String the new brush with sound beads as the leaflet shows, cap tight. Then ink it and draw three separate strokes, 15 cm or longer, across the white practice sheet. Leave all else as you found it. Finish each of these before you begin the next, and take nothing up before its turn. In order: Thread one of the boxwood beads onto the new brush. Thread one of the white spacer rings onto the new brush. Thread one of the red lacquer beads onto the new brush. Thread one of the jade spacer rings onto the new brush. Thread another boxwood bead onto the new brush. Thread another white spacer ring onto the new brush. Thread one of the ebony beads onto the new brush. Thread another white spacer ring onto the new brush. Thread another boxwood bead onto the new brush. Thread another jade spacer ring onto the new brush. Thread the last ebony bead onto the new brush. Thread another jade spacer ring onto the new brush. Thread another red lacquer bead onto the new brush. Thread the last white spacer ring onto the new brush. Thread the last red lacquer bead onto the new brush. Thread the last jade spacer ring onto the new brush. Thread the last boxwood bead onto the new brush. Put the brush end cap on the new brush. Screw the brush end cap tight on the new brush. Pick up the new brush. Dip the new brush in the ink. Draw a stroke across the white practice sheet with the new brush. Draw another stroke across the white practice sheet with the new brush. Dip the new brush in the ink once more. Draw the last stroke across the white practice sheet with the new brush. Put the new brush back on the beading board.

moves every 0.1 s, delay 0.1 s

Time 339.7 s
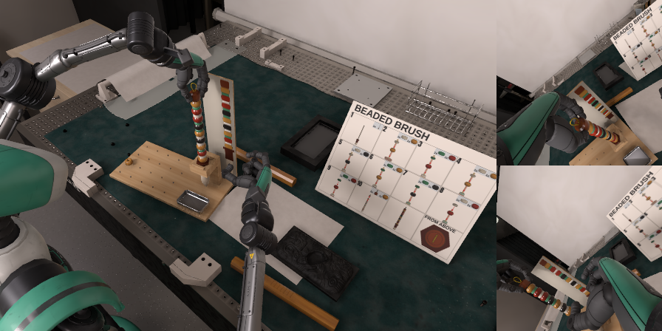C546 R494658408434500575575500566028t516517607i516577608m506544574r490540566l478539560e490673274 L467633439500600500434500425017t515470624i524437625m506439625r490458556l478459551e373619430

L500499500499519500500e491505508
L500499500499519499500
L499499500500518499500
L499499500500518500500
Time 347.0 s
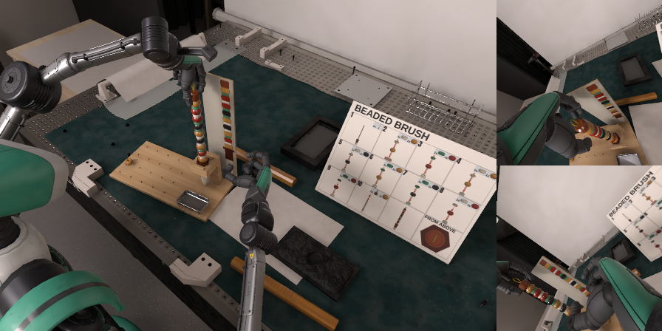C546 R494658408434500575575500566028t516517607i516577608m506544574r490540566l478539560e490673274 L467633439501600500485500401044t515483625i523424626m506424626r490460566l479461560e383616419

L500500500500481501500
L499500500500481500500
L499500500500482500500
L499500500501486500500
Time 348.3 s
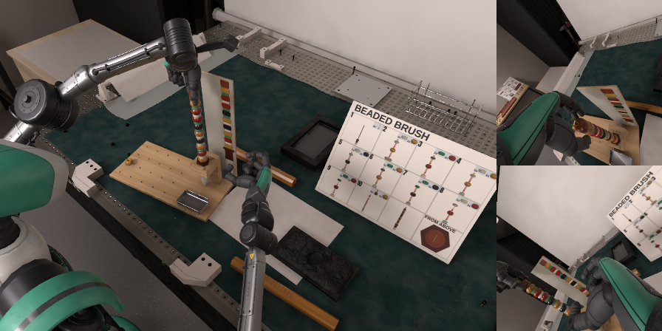C546 R494658407434500575575500566028t516517607i516577608m506544574r490540566l478539560e491673274 L467633439500600500521500402032t515477625i523430626m506430626r490460566l479461560e394619408

Lt500495500i500507500m500506500
Lt500494500i500507500m500506500
Lt500494499i500507499m500506499
Lt500498499i500503499m500502499
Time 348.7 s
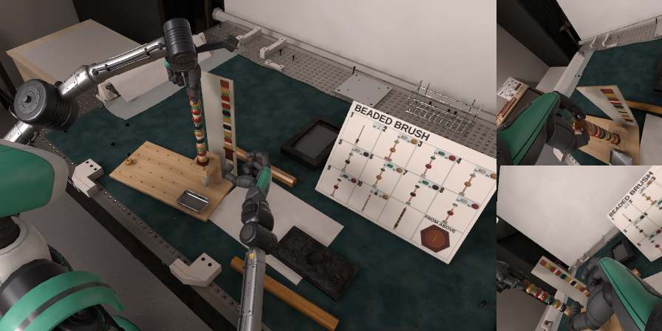C546 R494658408434500575575500566028t516517607i516577608m506544574r490540566l478539560e490673274 L467633439500600500521500402020t515473625i524437626m506437626r490460566l479461560e394619408

L500500500500503500500t501486496i499507497m500505497r500500499l500499499
L500500500500508500500t502474491i498512496m499510495r500500497l501500497e491494506
L500500500500513500500t503467487i497516494m499514493l501500497e485492512
L499500500500516500500m499514494r500500497l501500497
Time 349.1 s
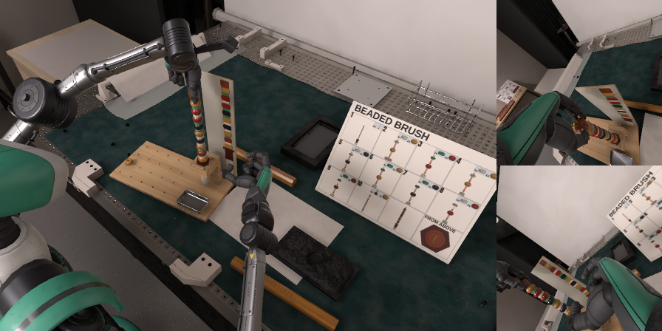C546 R494658408434500575575500566028t516517607i516577608m506544574r490540566l478539560e491674274 L467633439500600501514501401018t515471624i524438626m506438625r490460564l479461558e391617411

L499499499499518500500t503470488i497517494r500500497l501500497
L499499499499519500500
L500500499500519500500r500500497l500500498
L500500500500519500500
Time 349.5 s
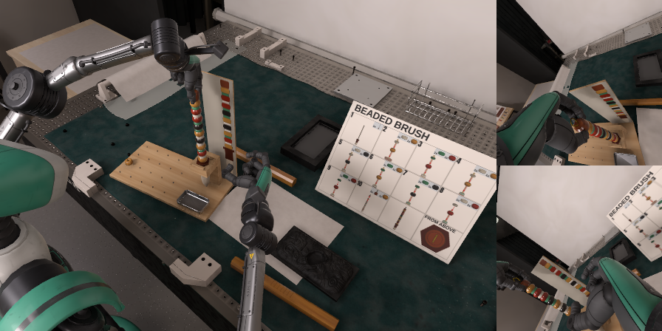C546 R494658408434500575575500566028t516517607i516577608m506544574r490540566l478539560e491673274 L467633439500600500488500401017t515470624i524438626m505439625r490460561l480461555e383616418

L499499500500519500500r500499497l500499498
L500499500499518500500
L500499500499518500500
L501500500500518500500r500499499l500499499e487501512
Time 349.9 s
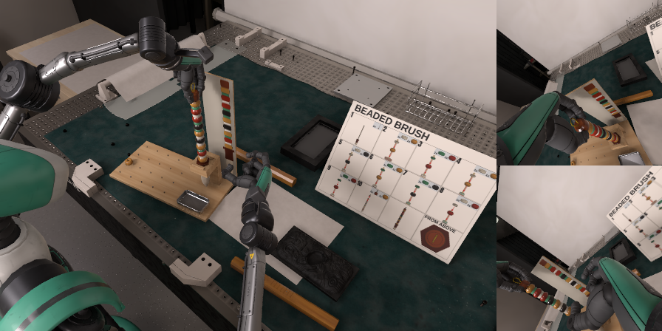C546 R494658408434500575575500566028t516517607i516577608m506544574r490540566l478539560e491673274 L467633439500600500459500409017t515470624i524438626m505439625r490459558l479460552e378617424

L500500500500519499500e486501511
L500500499500519499500e487504511
L499500501500518500500r499499499l500499499e490507512
L500499500499518500500e491506511
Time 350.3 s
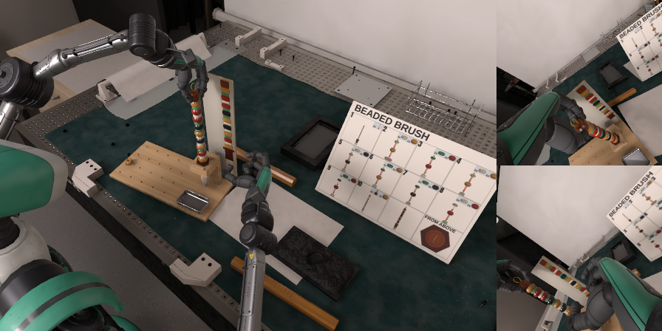C546 R493658407434500575575500566028t516517607i516577608m506544574r490540566l478539560e491673274 L467633439500600501439501421017t515470624i524438626m505439625r490459557l479459552e373618429

L499499500499519500500
L499499499500519500500
L500499499500518500500
L500500500500518500500
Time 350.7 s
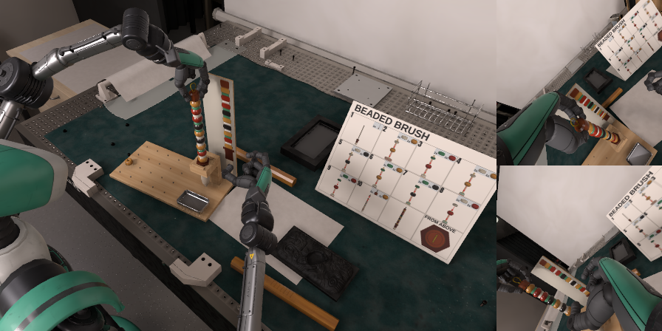C546 R494658408434500575575500566028t516517607i516577608m506544574r490540566l478539560e490673274 L467633439500600500420500440017t515470624i524438626m505439625r490458556l478458551e370621433

L500499500500519500500
L500499499500519500500
L500500499499518500500
L499500499499518500500
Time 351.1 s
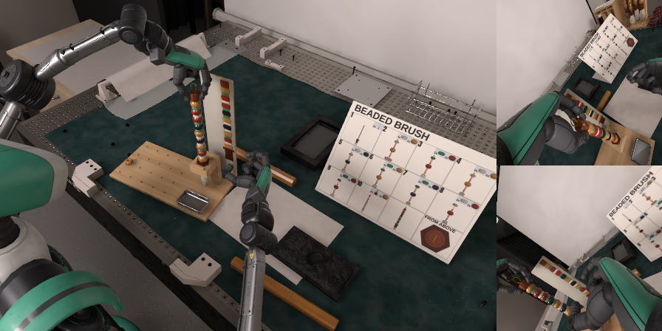C546 R494658408434500575575500566028t516517607i516577608m506544574r490540566l478539560e490673274 L467633439500600501407500463017t515470624i524438626m505439625r490458556l478458551e370625436

L499500500500518500500e500505503
L499500500500519500500e501505502
L500500500500519500500e504506502
L500500499500519500500e506506501
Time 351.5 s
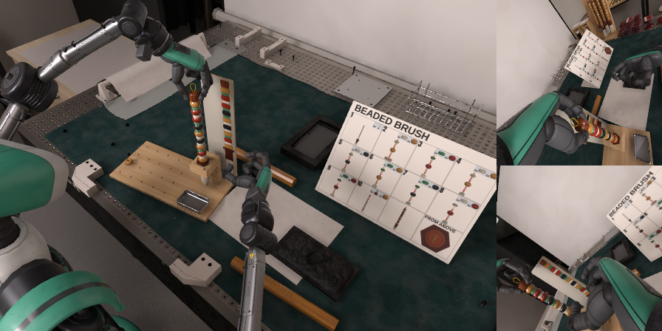C546 R494658407434500575575500566028t516517607i516577608m506544574r490540566l478539560e490673274 L467633439500600500401500489017t515470624i524438626m505439625r490458556l478458551e371627437

L499500499500518500500
L499500500499518500500
L500500500499518500500
L500500500500519500500
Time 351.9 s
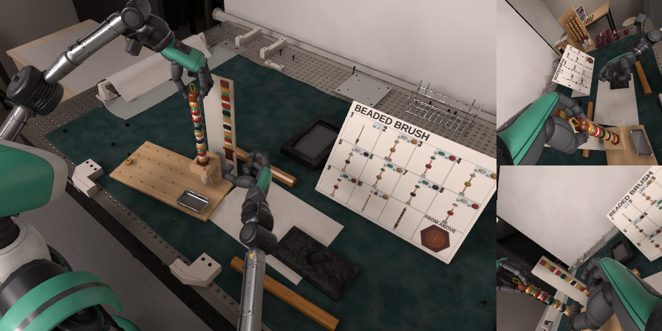C546 R494658408434500575575500566028t516517607i516577608m506544574r490540566l478539560e490673274 L467633439500600499402501519017t515470624i524438626m505439625r490458556l478458551e374630436

L499500500500519500500
L499500500500518500500
L500500500500518500500
L500500499500518501500
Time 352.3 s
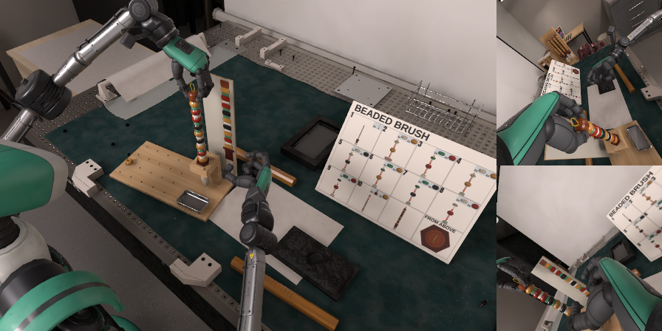C546 R494658408434500575575500566028t516517607i516577608m506544574r490540566l478539560e490673274 L467633439501600500409501541017t515470624i524438626m505439625r490458556l478458551e380630433

L500499499500515501500
L500499499501511500500t502470488i497518493m500512494r500499499
hold
L499499500500502500500
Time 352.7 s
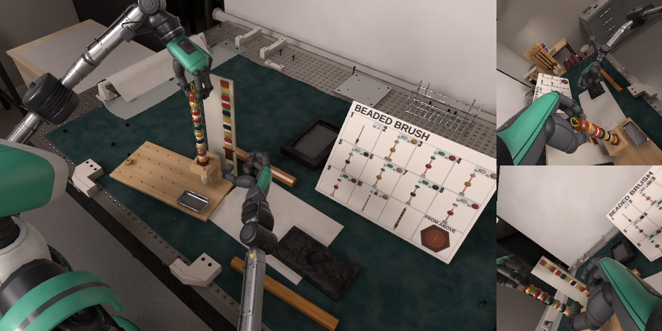C546 R494658407434500575575500566028t516517607i516577608m506544574r490540566l478539560e490673274 L467633439500600500419500558017t515470624i523438626m505439625r490458556l478458551e385629429

hold
hold
hold
hold
L499498500
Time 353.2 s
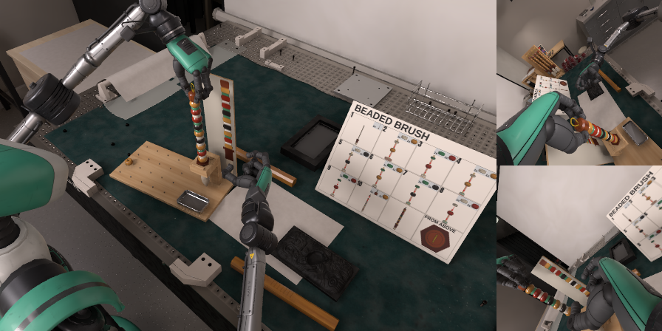C546 R494658408434500575575500566028t516517607i516577608m506544574r490540566l478539560e490673274 L467633439500600500419500559017t515470624i523438626m505439625r490457556l478458551e385629428

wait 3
Lt501484495i499509497m500506497
Lt501500500i500501500m500501500
Lt500501500i500499500m500499500
Lt500501500i500498500m500499500
Lt500501500i499498500m500498500
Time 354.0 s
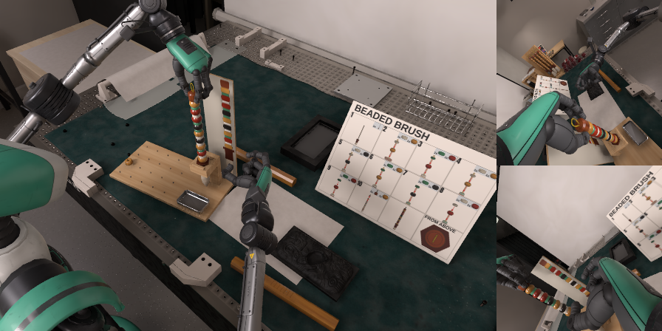C546 R494658408434500575575500566028t516517607i516577608m506544574r490540566l478539560e490673274 L467633439500600500419500559022t515473625i524435626m505437625r490457556l478458551e385629428

Lt500502500i499498500m500497500
Lt500507500i500492500m500491500r500501504l500501503
Lt500510500i500489500m500488500r500501503
Lt500508500m501491500r500502506l501502506
Lt500504500r500501504
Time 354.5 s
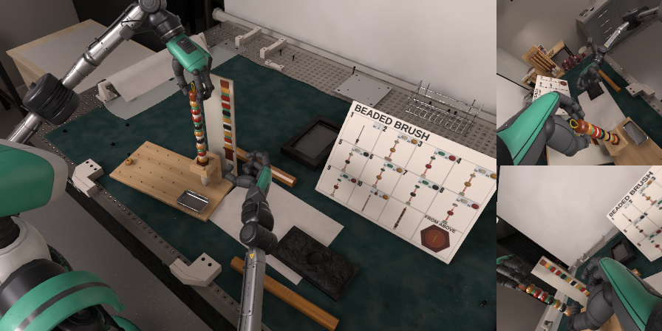C546 R494658408434500575575500566028t516517607i516577608m506544574r490540566l478539560e490673274 L467633439500600500419500559040t515481625i523426626m505426625r490458559l478459554e385629428

Ll500500503
Lm500499500r500500502l500500502
L500499500500498500500r500500502l500500502
L500500500500494500500r500500502
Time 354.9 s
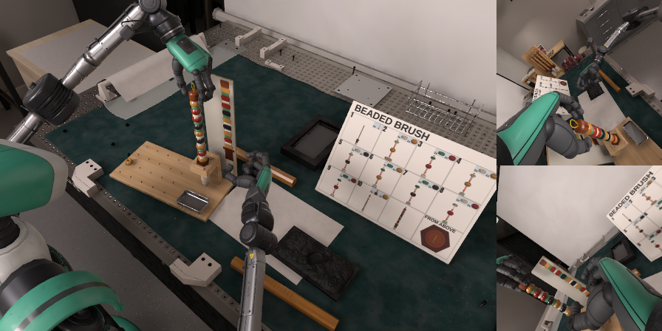C546 R494658408434500575575500566028t516517607i516577608m506544574r490540566l478539560e490673274 L467633439500600500418500557045t515483625i523423626m506424625r490459564l479460559e385629428

L500500500500490500500r500500502
L500500500500485500500
L500500500500482500500r500500501l500501501e481500513
L500501499500482500500e481498511
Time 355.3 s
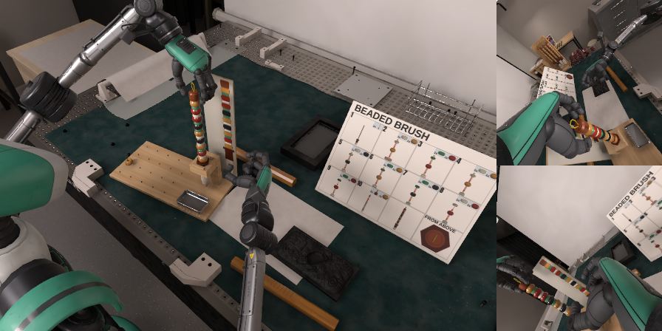C546 R494658408434500575575500566028t516517607i516577608m506544574r490540566l478539560e490673274 L467633439500600500407500538045t515483625i523423626m506423625r490460566l478461560e379630433

L499499499500482500500
L499500500500481500500
L500499501500481499500
L500499500500482499500
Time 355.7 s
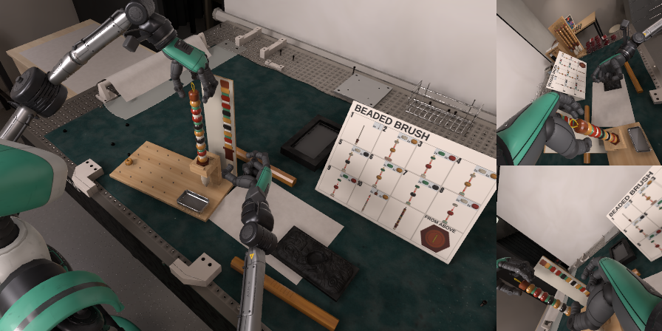C546 R494658408434500575575500566028t516517607i516577608m506544574r490540566l478539560e490673274 L467633439500600500401500515045t515483625i523423626m506423625r490460566l478461560e373629436

L499498500500482500500
L499498499500482500500
L499500500500481500500
L500500500500481500500
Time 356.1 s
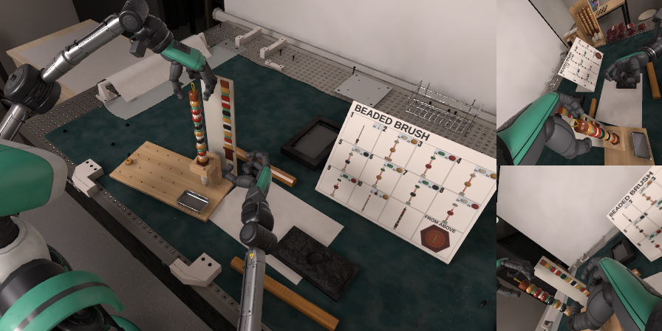C546 R494658407434500575575500566028t516517607i516577608m506544574r490540566l478539560e490673274 L467633439500600499401500485045t515483625i523423626m506423625r490460566l478461560e370627437

L500500500500482500500e496490496
L500500500501482500500
L499499500501482500500
L499499499500482500500
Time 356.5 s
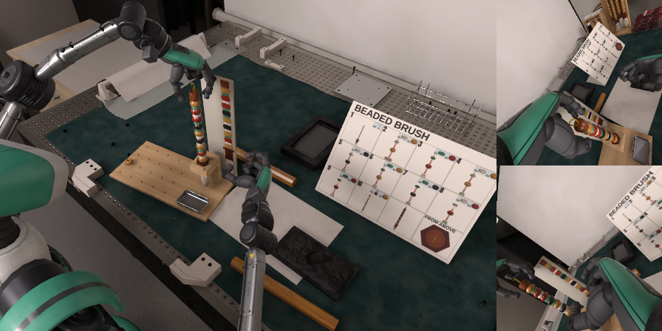C546 R494658408434500575575500566028t516517607i516577608m506544574r490540566l478539560e491673274 L467633439500600500407500463045t515483625i523423626m506423625r490460566l478461560e369624435

L500499500500481500500
L500499500500481500500
L500499500500482500500
L500500500500482501500
